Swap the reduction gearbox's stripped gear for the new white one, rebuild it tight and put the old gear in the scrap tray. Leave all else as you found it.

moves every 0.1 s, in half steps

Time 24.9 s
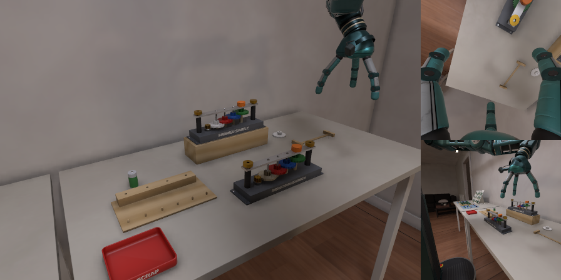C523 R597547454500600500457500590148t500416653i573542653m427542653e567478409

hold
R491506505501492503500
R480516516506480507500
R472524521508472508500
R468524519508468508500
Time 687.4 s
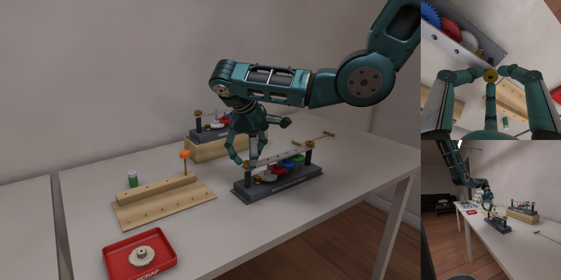C523 R518584415501600500420500439029t500478651i520512651m481511651e564523377

R500500500500464500500
R500500500499430502500t500501500
R500500500499412502500
R503500499502408501500
R502498501502410501500
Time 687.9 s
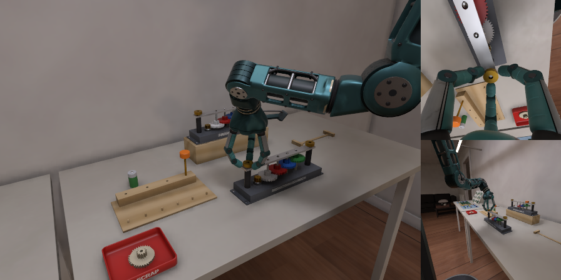C523 R518584415500600500478500403029t500478651i520512651m480511651e573526372

R500500500500412500500
R500500500500412500500
R500500500499410502500t500498501i501501501m499500501
R502500501499410502500
R502500501502416501500
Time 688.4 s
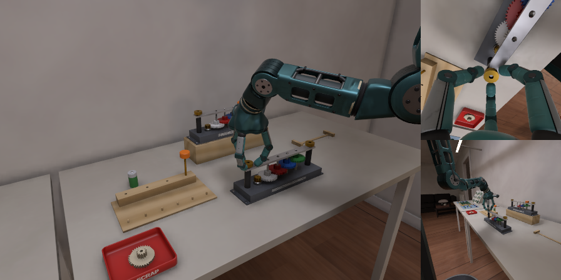C523 R518584415501600499557499418031t500477651i521512652m479512652e584528368

R499500502502446501500t500498501m499501501
R499500502
Ri501500500
Rt500502500i498499500m502499500
Rt500504500i496498500m504498500
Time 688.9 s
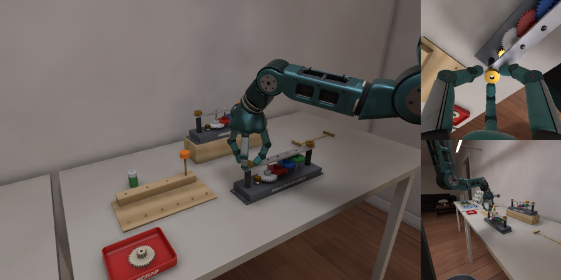C523 R518584415500600500569500428031t500477652i521512652m479512652e586529367

Rt500504500
Rt500504500i496498500m504498500
Rt500503499i495497498m505497498
Rt500515492i480488488m520488488
Rt500525485i468481476m532482476
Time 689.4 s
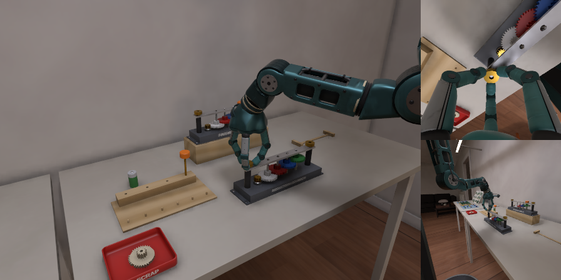C523 R518585415500600500569500427021t500482651i517510652m483510652e586529367

Rt500527483i465480472m534480472
R500498500502502501500t500529481i462478468m537479468
R502498501500518500500t500531479i460477464m539478465
R502498501500536500500t500531478i459476462m539477464
R502498501500544500500
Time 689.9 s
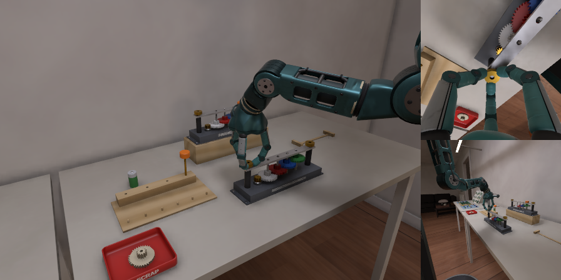C523 R518585415500600500555500417019t500484650i517510651m485509651e585528367

R503496499500546500500t500530479
R503496499500546500500i458476461
R503498499500546500500
R503496499500546500500
R503496497500544500500
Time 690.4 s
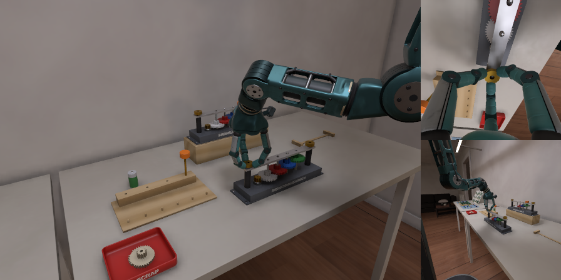C523 R518585415500600500515500401019t500484650i517510651m485509651e581528369

R503498497500544500500
R503498497500542500500
R503496497500526500500
R502496496501510498500
Rt500531478i458476460m539478463
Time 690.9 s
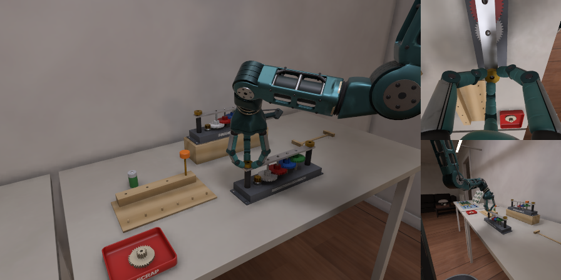C523 R518585415500600500490500400019t500484650i517510651m485509651e577527370

hold
R502498496500502500500
R502498496500518500500
R502496496499534502500
R502496496500542500500
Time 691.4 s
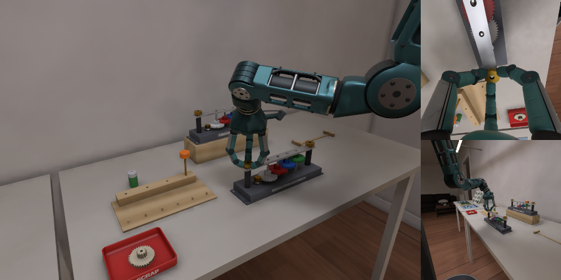C523 R518585415500600500473500404019t500484650i517510651m485509650e575527371

R502498496500544500500m540479464
R502498496500544500500m540479464
R500498496498544499500t500531479m540479464
R500498496498544499500m540479464
R500498496500546500500m539479464
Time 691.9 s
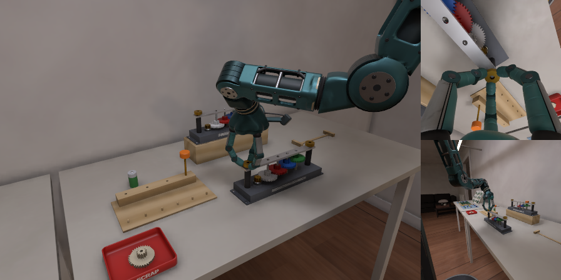C523 R518585416500600500437500422019t500484650i517510651m485509650e568525374

R500498496500546500500m539479464
R500498496498542499500t500530479m539479464
R500498496498526499500m539479464
Rm539480464
Rm539480464
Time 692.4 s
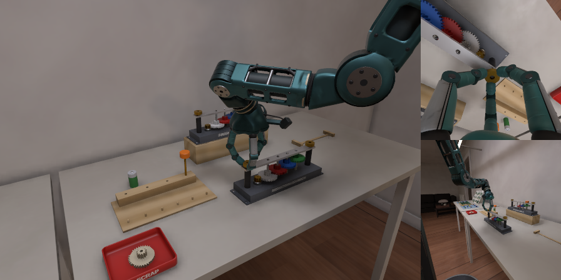C523 R519585416501600500420501440019t500484650i517510651m485509650e564523377

Rm539480464
Rt500524485i465480472m532483475
Rt500509496i486492493m512494494
Rt500499500i500500501m500500501
Rt500499500i501500500m499500500
Rt500499499i501501499m499500499
Rt500499499i501501499m499501499
hold
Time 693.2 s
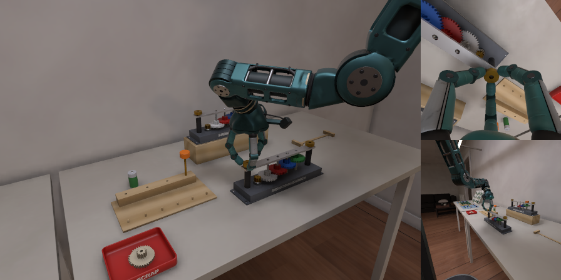C523 R518585415501600500420501440026t500480650i520511651m482510651e564523377

hold
R501500498500494500500
R501500498499462502500
R501500498499428502500
R500498500500414500500
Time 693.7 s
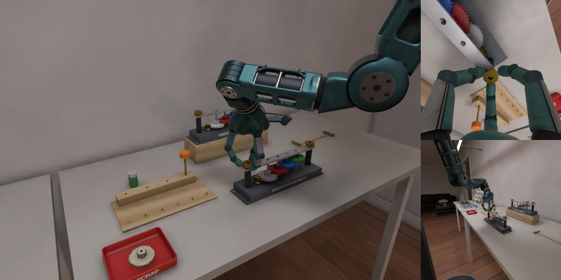C523 R518585415500600499446500416027t500479650i520512651m482511651e568525374

R500498500500412500500
R500500500502410501500
R500500500501410503500
R500500500499410502500t500502499
R500500500500410500500
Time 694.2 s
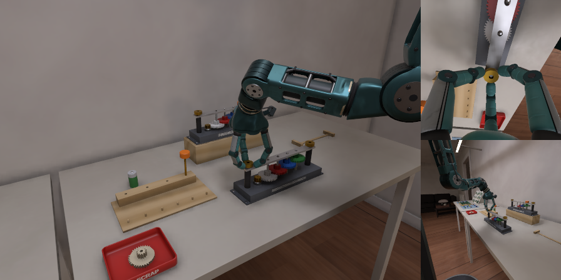C523 R518584415500600499519499402027t500479650i520512651m482511651e581528369

R502500501502410501500
R502500501501416503500
R502500501499448502500
R502500501500482500500t500501500
hold
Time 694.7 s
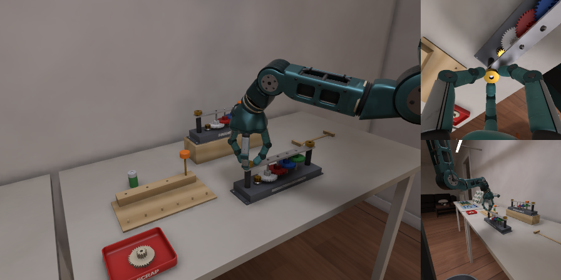C523 R518584415500600500569500428026t500480650i520512651m481511651e586529367

Rt500497503i500500501m497501501
Rt500499503i498499501
R500500500500504500500t500501502
R500500500500518500500t500504500i496498500
R500500500500534500500t500508497i490494496m509495497
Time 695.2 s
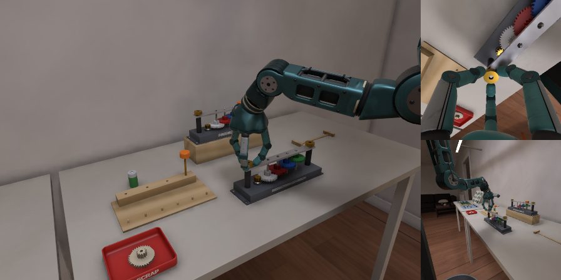C523 R518584415500600500562500422026t500480653i518510652m479512652e586529367

R500500500500544500500t500524486i471483479m530483481
R501500498500546500500t500536474i458476460m542476462
R501498498500546500500m539477465
R501498498500546500500t500533477i460477463m537479468
R501496498500546500500t500531478i461477465m536479469
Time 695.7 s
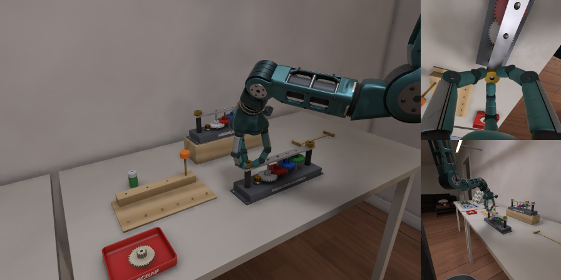C523 R518585415500600500525500403019t500483651i516509651m484509650e582528368

R502496496500546500500t500531479i461477465m536480470
R501496498500548500500
R499496497500544500500
R494498498500528500500t500529480i464479467m538478468
Rt500529481i465480469
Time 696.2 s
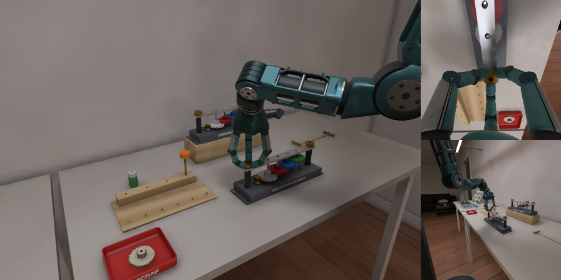C523 R519585415500600500492500400019t500484650i514508651m482511651e578527370

hold
hold
Rt500534475i460477459m543475458
Rt500535474i459476457m544474456
Rm545474455
hold
Rm544474456
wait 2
R493498497500510500500
R493498497500518500500
R493498497500520500500
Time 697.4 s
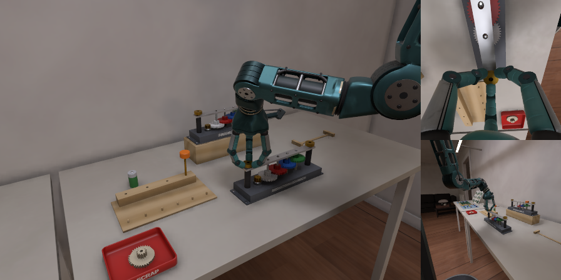C523 R519585415500600500486500401018t500485650i514508650m482510651e576527370

R493496497499522502500
R493498497499522502500
R492498499500520500500
R492498499500514500500
hold
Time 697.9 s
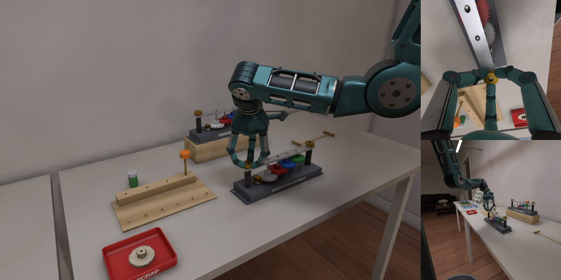C523 R519585415500600501471501404018t500485650i514508650m482510651e574527371

hold
R492498499500516500500
R492498499500530500500
R492498499500534500500
R492498499499532502500t500534475i459478458m544474455
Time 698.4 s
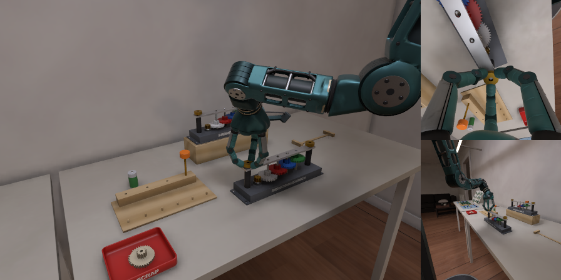C523 R519585415500600501456501410018t500485650i513508650m482511651e572526372

R491498501499522502500
R491498501
Ri459478458m544474454
Rt499534475i459478458m544474454
R491498501500506500500t499534475i459478458m544474454
R491498501500512500500t499534475i459478458m544474454
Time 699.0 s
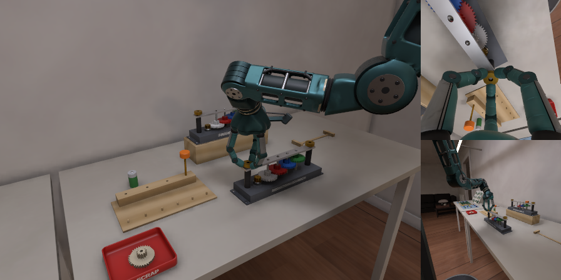C523 R519585415500600501449501414018t500484650i513508650m482511651e570525373

R491498501500520500500t499534475i459478458m544474454
R491498501499524502500t499534475i459478458m544473454
R491498501499526502500t499534475i459478458
R493498501499526502500t499534475i459478458m544473453
R492498503500524500500t499535475i459478458m544473453
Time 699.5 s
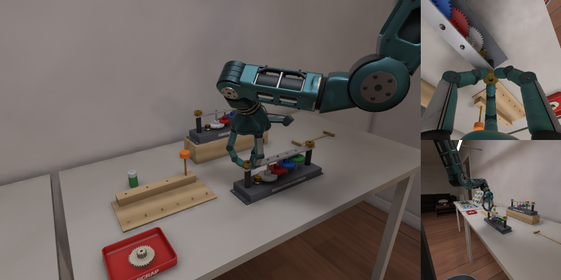C523 R519585415500600500435500424018t500484650i513508650m482511651e568524374

R492498503500518500500t499534475i459478458m545473453
Rt499534475i459478458m545473453
Rt499534475i459479458m545473453
Rt499534475i459479458m545473452
Rt499534475i459479458m545473452
Rt499534475i459479458m545473452
R492496503t499527483i466483471m538477467
Rt500510495i486493492m515490492
Rt500499500i500500501m500500501
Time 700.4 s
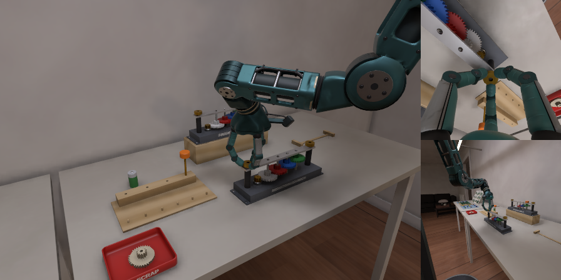C523 R519585415501600501431501428019t500484650i514508651m481511651e567524375

Rt500499500i501500500
Rt500499500i501500500m499500500
Rt500499499i500500498m499501499
Rt500498499i500500498m498501499
hold
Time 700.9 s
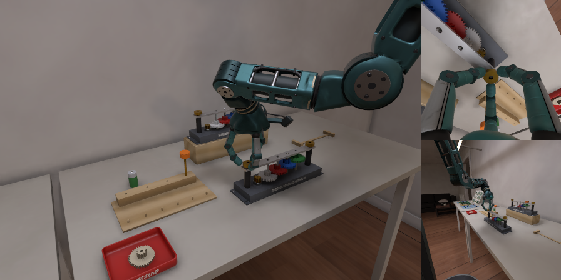C523 R519584415500600501429501430027t500480651i518511651m479512651e566524375

Ri498499499m501500500
Ri498499499
Ri497498499
Rt500501500
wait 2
R500492500i497498499
R500482500
R503474503i496498498
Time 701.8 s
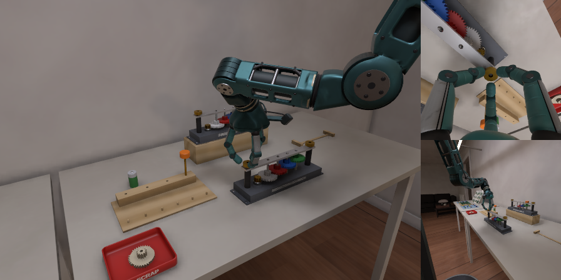C523 R518582415500600501429500430025t500480650i517510651m480512651e566524375

R510474507498498499500t500499500i501501500
R528478516498496499500t500497502i505503502m499501501
R545482526500496500500t500496502i506504502
R563488536500494500500t500496502i505503502m498501501
R574496540500492500500
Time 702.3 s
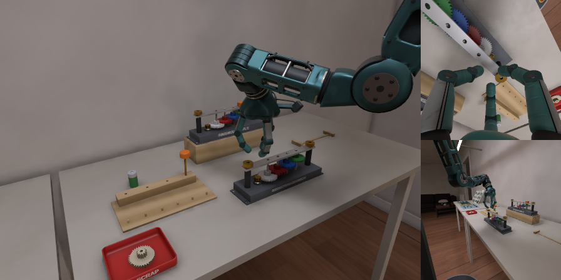C523 R525577419500600500431500428031t500477652i520512652m479512652e572526375

R580500543500490500500
R580502543500490500500t500499500
R578502542503492499500
R578500542503492499500
R577500544501492498500
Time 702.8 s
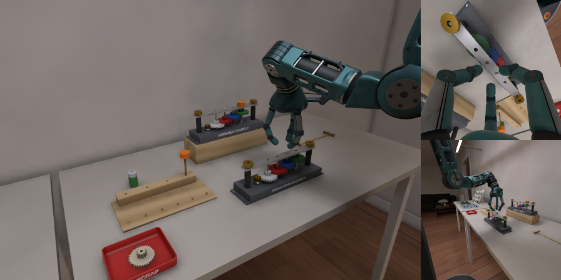C523 R549577432500600500438500422034t500474653i522513652m478513652e584528372

R575500543501490498500
R572504539503492499500
R565508536502494501500
R551512528500496500500
R533516519501496498500
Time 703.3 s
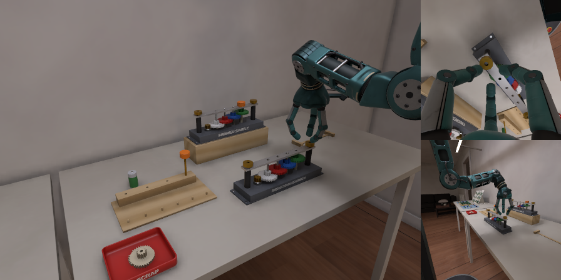C523 R567579443500600499443499418034t500474653i522513652m478513652e588528371

R518518510
R506520502
R500516500
R500514500
R500512500
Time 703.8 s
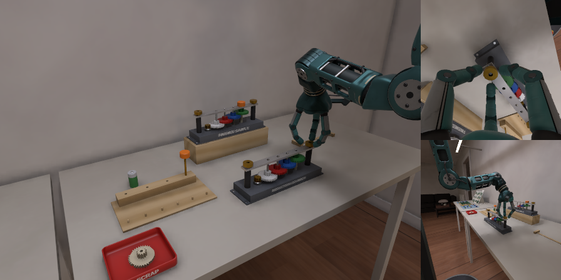C523 R569583444500600500444500417034t500474653i522513652m478513652e589529370

R500510500
hold
hold
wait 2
R503500499t500503500i498499500m502499500
Rt500505500i496498500m504498500
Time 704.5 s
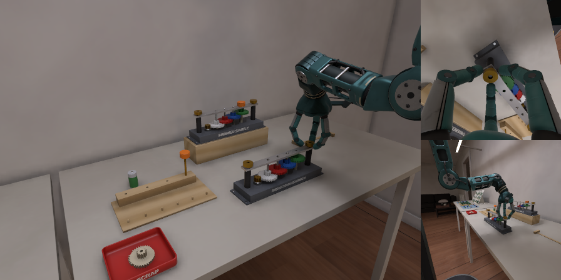C523 R569585444500600500444500417032t500476653i521512652m479512652e589529370

Rt500505500
Rt500505500i496498500m504498500
Rt500501500i496498500m504498500
Rt500502499i499499499m501499499
R500502500t500517492i481489489m519489489
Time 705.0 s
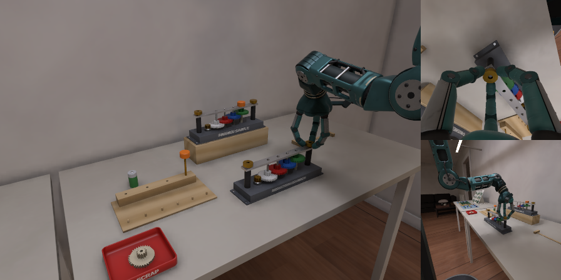C523 R570584444500600500444500417025t500479653i517510653m482510653e589529370

Rt500531482i466480473m534480473
R500500500500502500500t500536475i460477463m540477463
R500498500500514500500t500535476i462478465m538478465
R499498502500526500500t500534477i463479467m537478467
R502498501500532500500
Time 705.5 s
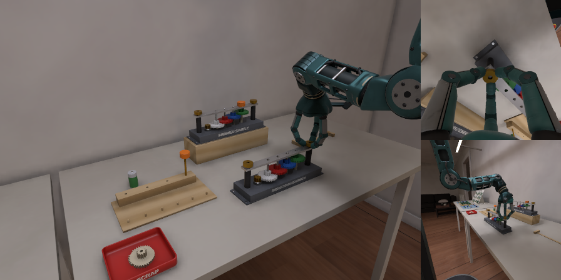C523 R569585444500600500435500424019t500481652i515509651m485509651e588528371

R502498501500534500500i464479468m537478468
R502498501500536500500
R501498498500536500500
R500498496499536502500i461477465m536479467
R501498494499534502500i460476464m537478467
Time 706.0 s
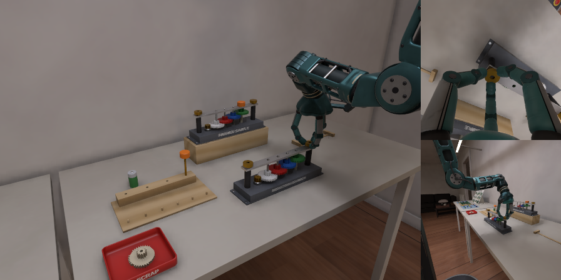C523 R570585445500600501415500448016t500485650i516509651m487507650e586528376

R501498494498522499500
Ri460477464m534480469
Rt500528481i461477465m534481470
R499498493500502500500
Ri462477466m533481471
